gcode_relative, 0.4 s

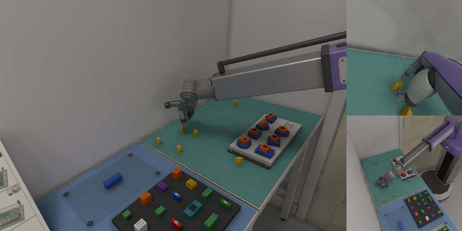R 840 98 780, 0 0 -100, 78 -63 0, 9, tips 15 28 122, 15 69 123, 6 36 86, -9 32 78, -19 33 70. Base. Camera 280 704 1272, 63 -62 -47, -72 -69 -6

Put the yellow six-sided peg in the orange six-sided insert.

G91 G1 X0.5 Y-1.2 Z-7.6 A0.0 B0.0 C0.0 S3.5
M100 (thumb) 0.1 2.4 -0.5
M100 (ring) 0.0 -0.4 -1.1
